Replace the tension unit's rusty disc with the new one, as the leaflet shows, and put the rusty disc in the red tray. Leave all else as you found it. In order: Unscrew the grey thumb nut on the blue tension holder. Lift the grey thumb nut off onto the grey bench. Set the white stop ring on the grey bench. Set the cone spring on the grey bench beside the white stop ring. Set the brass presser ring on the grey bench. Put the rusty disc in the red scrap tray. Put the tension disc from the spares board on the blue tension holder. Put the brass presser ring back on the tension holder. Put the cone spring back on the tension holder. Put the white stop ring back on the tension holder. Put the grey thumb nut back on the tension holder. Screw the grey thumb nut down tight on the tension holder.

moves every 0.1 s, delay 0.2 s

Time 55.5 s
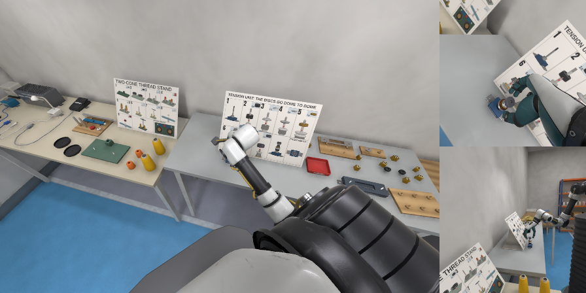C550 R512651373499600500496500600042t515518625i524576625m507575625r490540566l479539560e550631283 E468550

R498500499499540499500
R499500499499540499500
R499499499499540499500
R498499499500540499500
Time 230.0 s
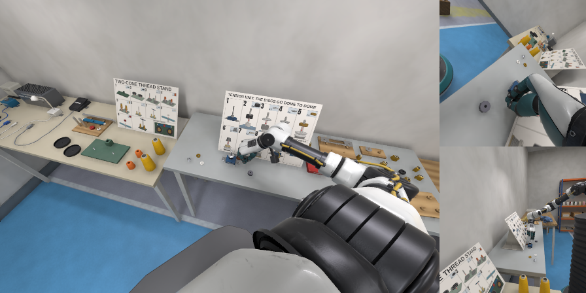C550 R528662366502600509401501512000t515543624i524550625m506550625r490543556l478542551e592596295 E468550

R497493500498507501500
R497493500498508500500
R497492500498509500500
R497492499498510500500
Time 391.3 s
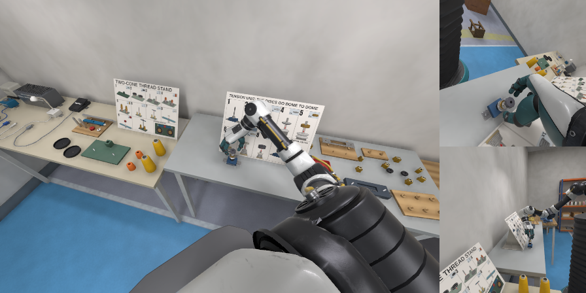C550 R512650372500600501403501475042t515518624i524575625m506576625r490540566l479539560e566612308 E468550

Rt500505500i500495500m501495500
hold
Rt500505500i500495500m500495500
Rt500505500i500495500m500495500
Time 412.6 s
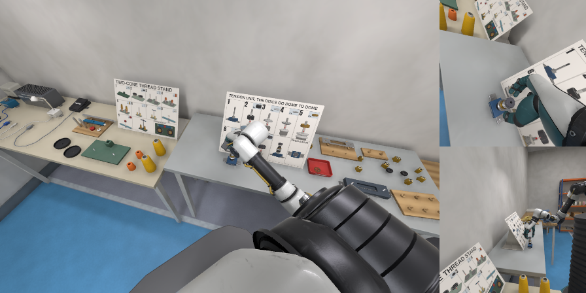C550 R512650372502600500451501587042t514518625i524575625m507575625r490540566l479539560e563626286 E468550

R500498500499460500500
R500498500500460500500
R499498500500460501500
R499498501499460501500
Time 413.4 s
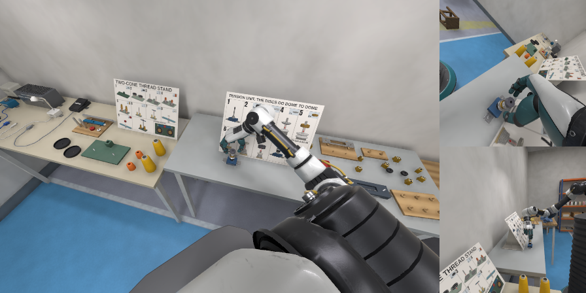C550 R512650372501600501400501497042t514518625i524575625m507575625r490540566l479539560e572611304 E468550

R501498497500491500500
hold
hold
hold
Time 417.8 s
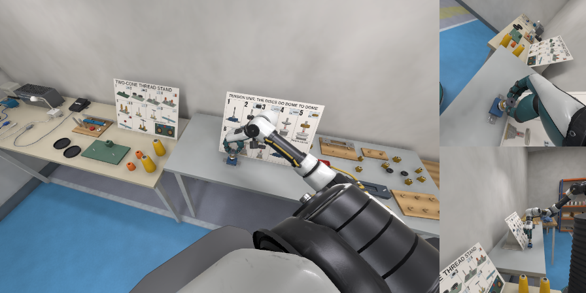C550 R513650371500600500407500536017t514531624i524562625m506564626r490543556l478542551e578610298 E468550

R499498499500519500500
R499498499500518500500
R499498499500518500500
R499498499500519500500
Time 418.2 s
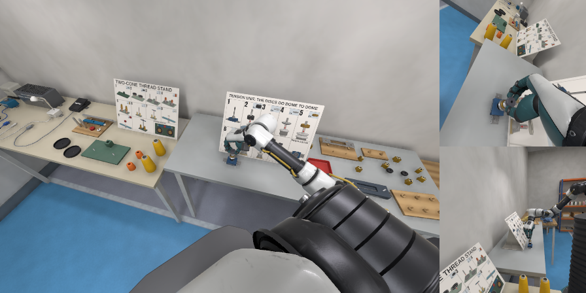C550 R513650371500600500419500559017t514531624i524562625m506564626r490543556l478542551e578613294 E468550

R499498498500519499500
R498498498500518499500t505520493i498489496
R498498499500518499500
R499498499500519500500
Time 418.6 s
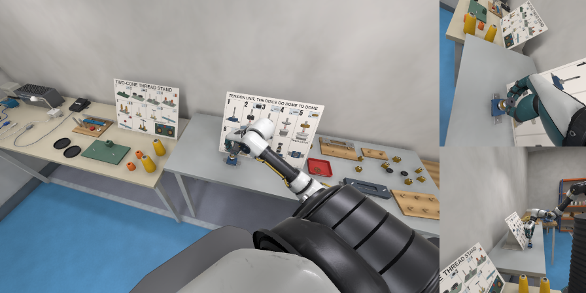C550 R513650371500600499436501577017t514532624i524562625m505564626r490543556l478542551e574618289 E468550

R499498498501519500500
R499498498501518500500
R498498499500518499500
R498498499500518499500
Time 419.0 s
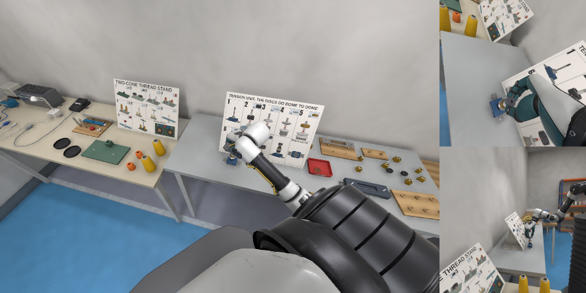C550 R513650371500600500458500591017t515532624i524563625m505564626r490543556l478542551e566624285 E468550

R498498499500519499500
R499498500500518500500
R499498500500518500500
R499498499500518500500
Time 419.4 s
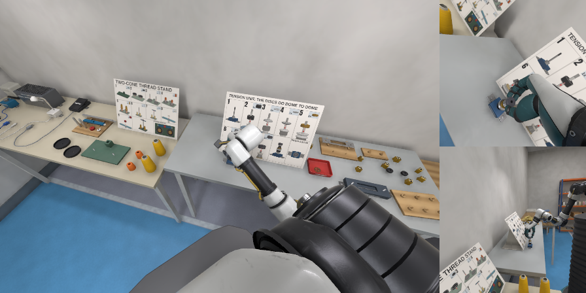C550 R512650371500600500482500598017t516531624i524563625m505564625r490543556l478542551e554630282 E468550

R498498499500519499500
R499498500500518499500t502520493i498488496
R499498500500518499500
R499498500500518500500
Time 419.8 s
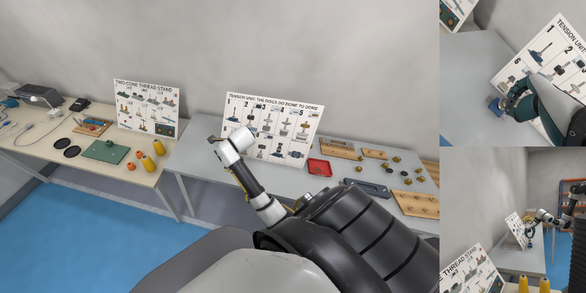C550 R512650371500600500508500600017t516531624i524563625m505563625r490543556l478542551e544633280 E468550

R499498500500518500500
R499498500500518500500
R499498500500519499500
R499498500500519499500
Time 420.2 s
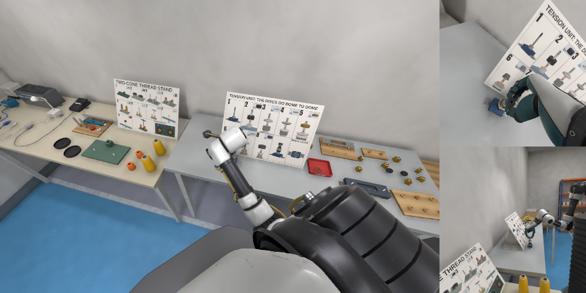C550 R512650371500600500532500595017t515531624i524562625m505563625r490543556l478542551e534634280 E468550

R499498500500518500500
R500498500500518500500
R500498500500518500500
R499499499500518500500
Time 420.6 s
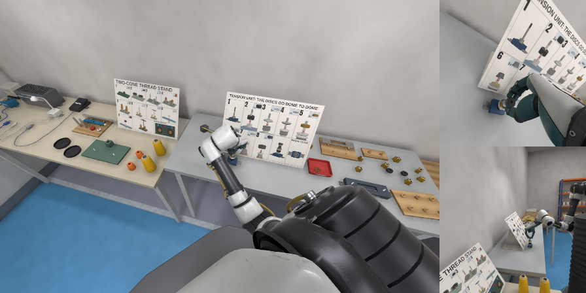C550 R512650371500600500555500584017t515531624i524562625m505563625r490543556l478542551e527634282 E468550

R499499499500519500500
R499498499500518500500
R500498500500518499500
R500499499500518499500
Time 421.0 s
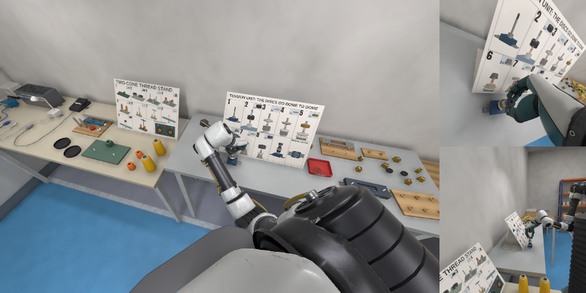C550 R512651371500600500574501567016t515531624i524562625m505563625r490543556l478542551e521632285 E468550

R500499499500519500500
R500498499500518500500
R500498500500515500500
R500498499500511500500
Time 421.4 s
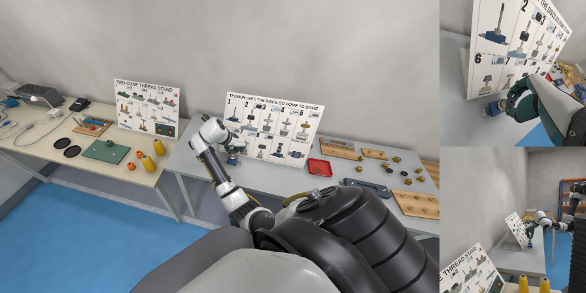C550 R512651371500600500589500546016t515531624i524562625m505562625r490543556l478542551e517630289 E468550

R500498499500506500500
hold
hold
Rt501516495i498492497m500493497
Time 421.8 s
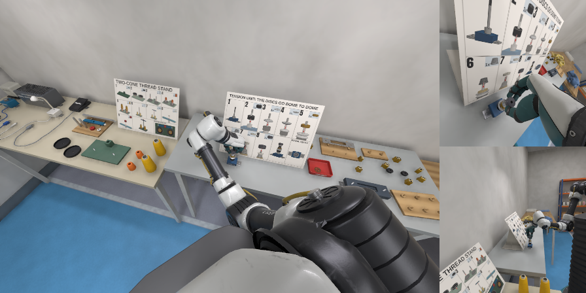C550 R512651371500600500594500534016t515531624i524562625m505562625r490543556l478542551e515629292 E468550

Rt500506499i499497499m500498499
Rt500499500i500501500m500501500
Rt500497500i500503500m500503500
Rt500496500i500505500m500505500
Rt501488499i500513500m500513500r500498504l500498504
Rt501490499i500511500m501510500r500499503l500499503
Rt500494500i500507500r500498507l501498506
Rr500500504l500500503
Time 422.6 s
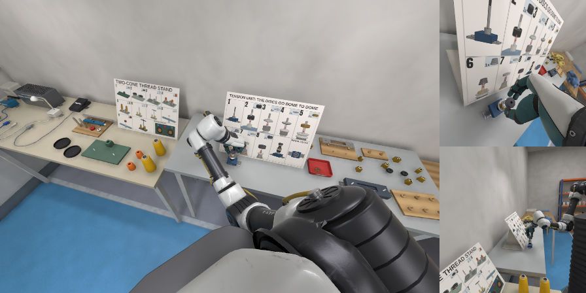C550 R512650371500600500594500534030t515524625i524568625m505569625r490542557l478541551e515629292 E468550

Rr500500504l500500503
R499499499500499500500r500500502l500500502
R499499499500492500500r500500502
R500498499500484500500
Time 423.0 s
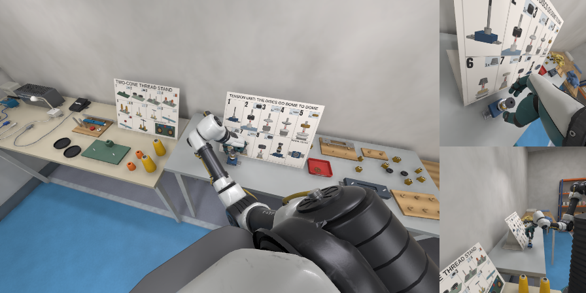C550 R512650371500600500594500534043t515518625i524575625m506576625r490541563l478540557e515629292 E468550

R500498498500473500500r500499501l500500501
R500498498500465500500r500499501
R500499498500461500500
R500498499500460500500r500500501l501499501
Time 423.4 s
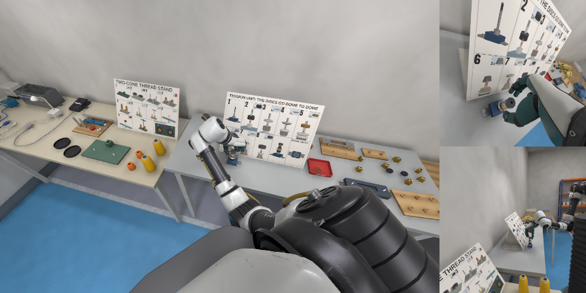C550 R512650371500600499585500552042t515518625i524575625m506576625r490541565l478540558e517631289 E468550

R500498499501460500500
R499498499501460500500
R499499499500460500500
R499498499500459500500
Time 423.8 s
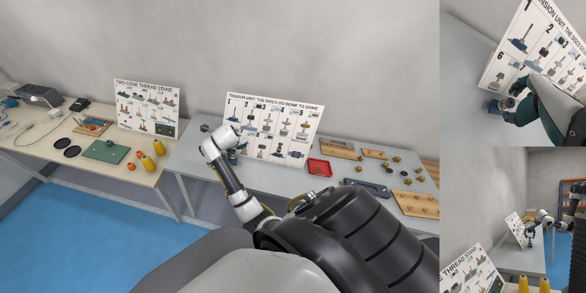C550 R513650372501600499546500589042t515518625i524575625m506576625r490540566l479539560e529634282 E468550

R500498499500460501500
R500498499500460501500
R500499499499460501500
R499499500499460501500
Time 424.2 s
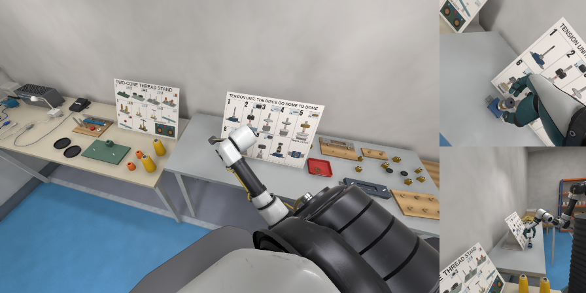C550 R513650372501600500491500600042t515518625i524575625m506576625r490540566l479539560e549632281 E468550

R499499500499460500500
R500499500500461500500
R500498500500460501500
R500498500499460501500
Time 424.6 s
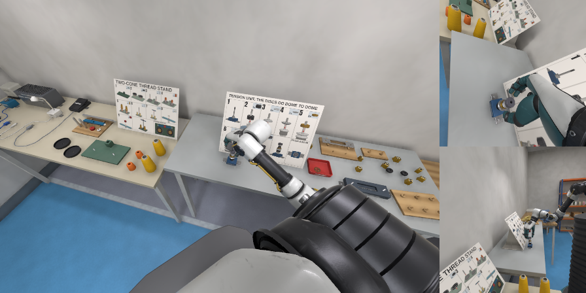C550 R512650372501600500440501580042t515518625i524575625m506576625r490540566l479539560e570621288 E468550

R500498501499460501500
R499499501499460500500
R499499501499460500500
R498498500500461500500
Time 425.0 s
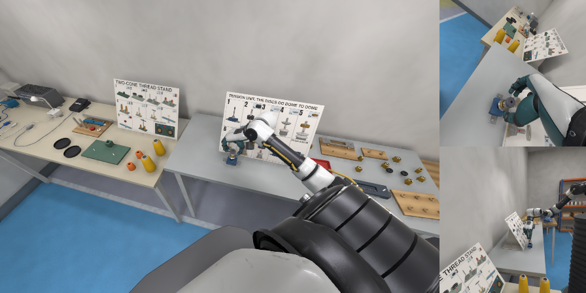C550 R513650372501600500407501537042t515518625i524575625m506576625r490540566l479539560e577611298 E468550

R499498499500467501500
R499498498500475500500
R500498498499487500500
R501498497
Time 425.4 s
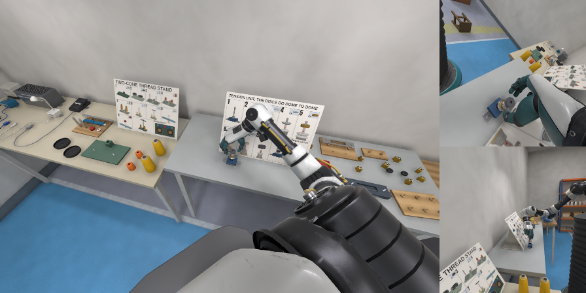C550 R512650372501600501401501486042t515518625i524575625m506576625r490540566l479539560e569611306 E468550

hold
hold
R500499499
Rt500506500i500496500m500495500
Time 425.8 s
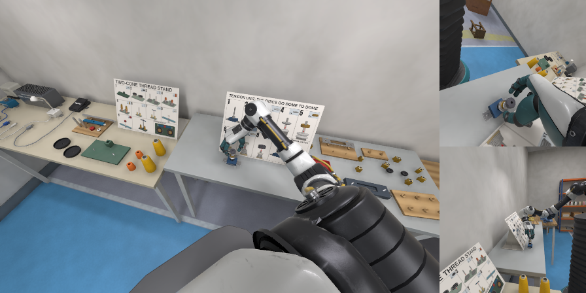C550 R513650371500600500403500475042t515518625i524575625m506576625r490540566l479539560e566611308 E468550

hold
Rt500506500i500496500m500495500
Rt500505500i500496500m500495500
Rt500505500i500496500m500495500
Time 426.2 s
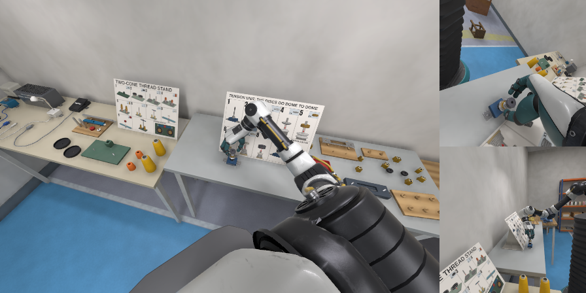C550 R513651371500600500403500475034t515523625i524572625m506571625r490540566l479539560e566611308 E468550

Rt500505500i500496500m500495500
Rt500505500i500496500m500495500
Rt500505500i500496500m500495500
Rt500500499i500496500m500500499
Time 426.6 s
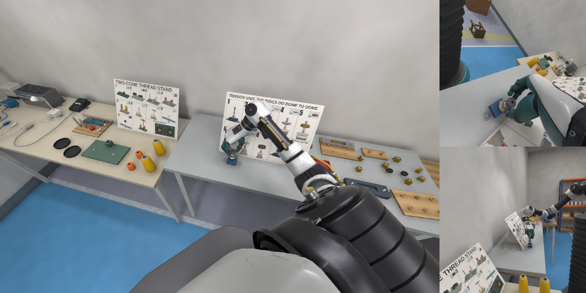C550 R513651371500600500403500475023t515528625i524567625m506566625r490540566l479539560e566611308 E468550

Ri500496500m500501499
Ri500496500
Ri500495500
Rt501507499i499498499m500497499r500500499l500500499
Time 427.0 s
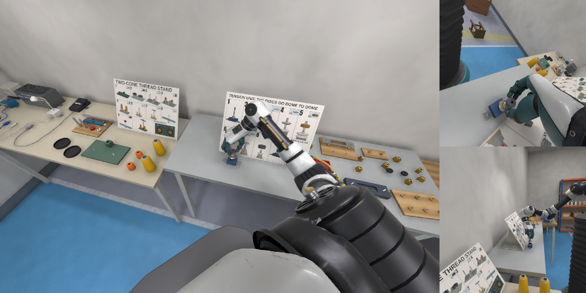C550 R513651371500600500403500475021t515528624i524562625m506566625r490540566l479539560e566611308 E468550

Rt501510498i499497499m500495499r500500497l500500497
R500498499501503500500l501500497
R499498499500507500500t501511497i499495498m500495498r500500497
R499498499500512500500t501513497i499494498m500494498r500500497l501501497
R499498499500516500500t501513496
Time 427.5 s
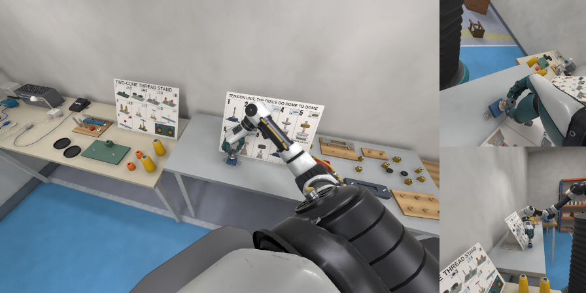C550 R513651371500600500403500477019t515530624i524562625m506565625r490540564l479539557e567611308 E468550

R499498498501518500500t502514496i499493498m499493498r500500497l500500498
R499498498501518500500r500500497l500500498
R498498499500519500500l500500498
R499498499500519500500t502515496m500492497r500501497
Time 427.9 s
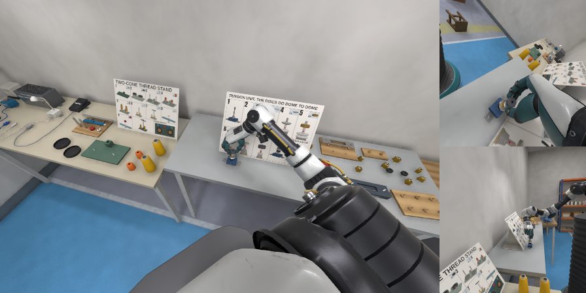C550 R513651371500600500400501499018t514531624i524561625m506565625r490540560l479539554e572610304 E468550

R499498499500519500500t502514496m500493497l500501499
R499498499500518500500l500501499
R499498499500518500500i498493498r499501499
R499498499500518500500
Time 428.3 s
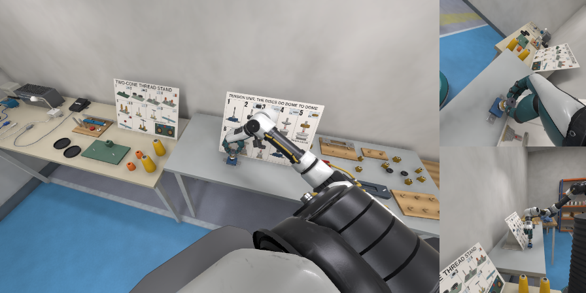C550 R513651371501600500403501525017t514531624i524561625m506565625r490541557l479540552e577610300 E468550

R499498499501518500500r500501499l500501499
R499498499501518500500
R499498500500518499500
R499498500500519499500r499501499
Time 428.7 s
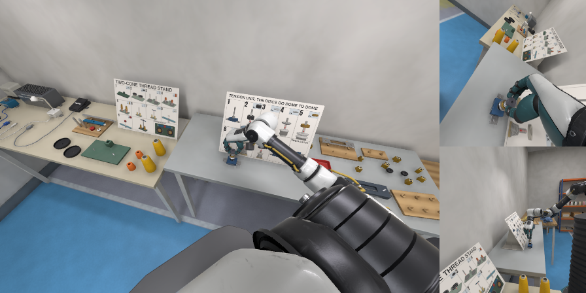C550 R513651371500600500412500548018t514531624i524562625m506565625r490542556l478541551e579611296 E468550

R499498500500519500500
R500498500500518500500
R500498500500518499500
R499499500500518499500t501514496i499492497m500492497
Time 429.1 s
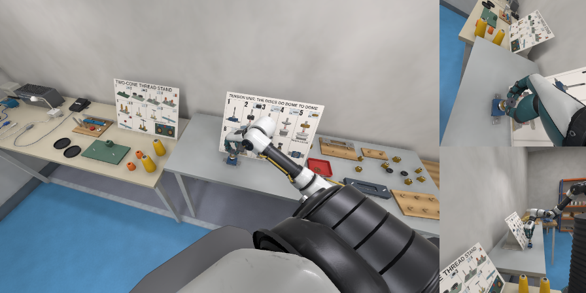C550 R513650371500600500427500569018t515531624i524562625m506565625r490543556l478542551e576615292 E468550

R499499499501518499500t501516495i498490497m500491497
R500499499501518500500t501513496i499493497m500493497
R500499499500519500500i498493498
R500499499500519499500
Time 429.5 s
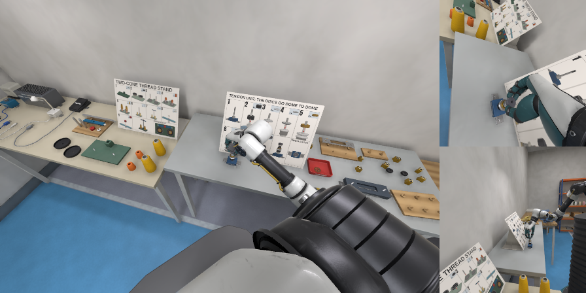C550 R513651371500600500446500584017t515531624i524562625m506565625r490543556l478542551e570621287 E468550

R499498500500518499500t501514496i498492497m500492497
R499498500500518499500t501513496
R499498500500518500500m500493497
R499498500500518500500i499492498
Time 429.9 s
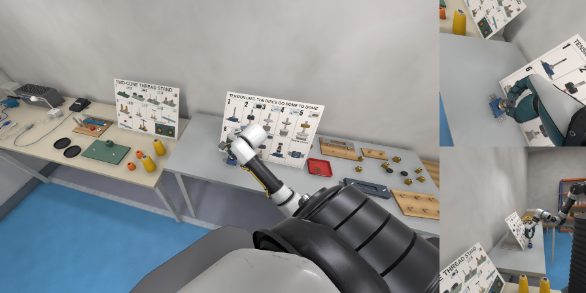C550 R513651371500600500470500595017t515531624i524562625m506565625r490543556l478542551e560627283 E468550

R499498500500518500500
R499498500500519499500
R499498500500519499500
R499498500500518499500
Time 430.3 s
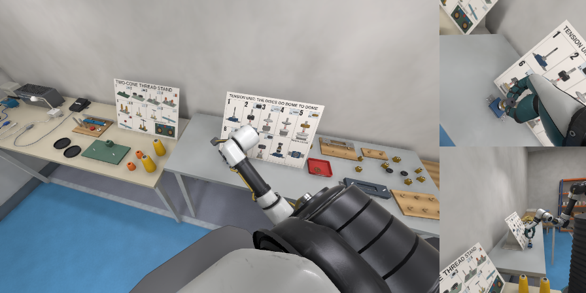C550 R512651371500600499494501600017t515531624i524561625m506565625r490543556l478542551e549632281 E468550

R500498500500518500500
R500498500500518500500
R500498500501519500500
R500498499501518499500t501515496
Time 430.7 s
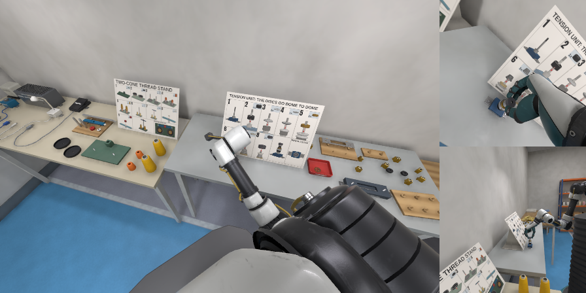C550 R512651371500600499520501598017t515530624i525561625m506564625r490543556l478542551e539634280 E468550

R500498499500518499500i498494498m500494498
R500498499500518499500
R500499499500519500500t500514496
R501499499500519500500
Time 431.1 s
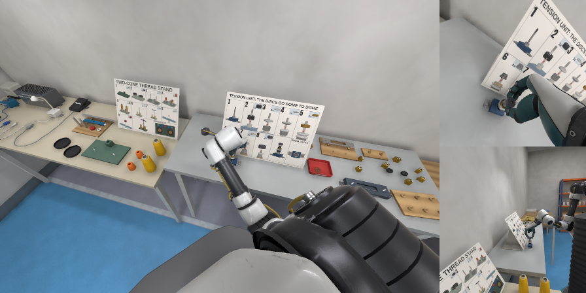C550 R512651371500600500544500590017t515530624i524561625m506564625r490543556l478542551e530634281 E468550

R501498499500518500500t501515495i498493497
R501498499500518500500t501517494i498492497m500492497
R500498499500518500500t501520493i498491497m499491497
R500498499500519499500i498490497
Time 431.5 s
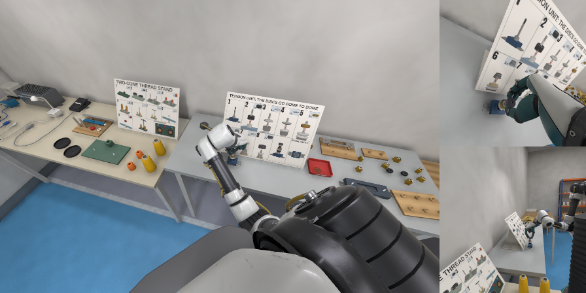C550 R512651371500600500565500576018t515530624i524561625m506564625r490543556l478542551e524633283 E468550

R500498499500519499500
R501498499500518500500t502520493
R501498498500518500500
R501498498500518500500
